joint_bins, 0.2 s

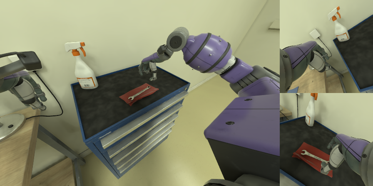R joints 70 76 -27 112 81 -73 26, 490 -325 112, -2 17 -98, 99 11 0, 37, tips 15 12 114, 15 84 117, 6 43 74, -10 40 66. L joints 132 40 -84 128 65 -96 89, 470 80 177, 14 1 -99, -99 -8 -14, 19, tips 15 -30 124, 21 -63 125, 4 -63 125, -13 -64 122. Torso joints 439. Camera 152 -48 372, 63 -44 -65, -57 -82 0

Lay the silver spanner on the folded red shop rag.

141 132 137 123 142 110 122 121 129 127 130 128 128 128 128 128 128 128 128 128 128 128 128 128 128 128 128 49 128 128 128 128 128 128 128 128 128 128 128 128 128
